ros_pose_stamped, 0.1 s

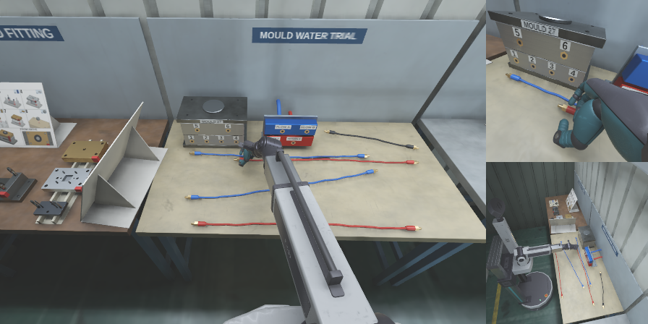R 731 201 54, -6 46 -88, 100 2 -5, 15, tips 17 24 104, 17 72 106, 6 36 86, -9 31 78, -18 32 70. Base. Camera 33 173 822, 66 1 -75, 2 -100 0
pose: {position: {x: 0.7312, y: 0.2011, z: 0.0545}, orientation: {x: -0.685, y: -0.688, z: -0.148, w: 0.189}}
gripper: {position: 0.0145}
thumb: {thumb_x: 0.0173, thumb_y: 0.0243, thumb_z: 0.1042}
index: {index_x: 0.0171, index_y: 0.0715, index_z: 0.1057}
middle: {middle_x: 0.0063, middle_y: 0.0361, middle_z: 0.0864}
ring: {ring_x: -0.0088, ring_y: 0.0311, ring_z: 0.0784}
little: {little_x: -0.0185, little_y: 0.0321, little_z: 0.0701}
base: {forward: 0.0000, left: 0.0000, turn_left: 0.000}

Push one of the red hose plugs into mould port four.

pose: {position: {x: 0.7455, y: 0.1885, z: 0.0401}, orientation: {x: -0.683, y: -0.688, z: -0.154, w: 0.190}}
gripper: {position: 0.0144}
thumb: {thumb_x: 0.0172, thumb_y: 0.0244, thumb_z: 0.1042}
index: {index_x: 0.0171, index_y: 0.0712, index_z: 0.1057}
middle: {middle_x: 0.0062, middle_y: 0.0361, middle_z: 0.0866}
ring: {ring_x: -0.0091, ring_y: 0.0310, ring_z: 0.0773}
little: {little_x: -0.0177, little_y: 0.0317, little_z: 0.0696}
base: {forward: -0.0002, left: -0.0002, turn_left: 0.000}
